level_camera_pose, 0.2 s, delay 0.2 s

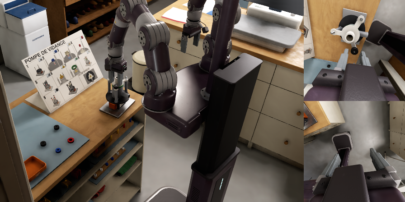R 246 850 1540, 0 100 0, 67 0 74, 94. L -117 963 1358, 0 100 0, 88 0 -48, 38. Base. Camera 1159, 4 62 78, 100 -6 0
R561712635500600500567500574094 L471741590500600500588500452038 B500500500

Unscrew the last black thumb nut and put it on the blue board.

R562712635500600500567500574094
